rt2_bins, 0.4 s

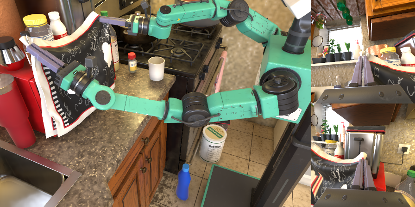R 730 115 335, 93 35 13, 36 -93 0, 2. L 730 446 354, 85 7 53, 8 -100 0, 4. Camera 202 842 622, 31 -72 -62, -92 -39 0

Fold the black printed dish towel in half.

0 98 128 113 128 128 128 255 99 128 112 128 128 128 238
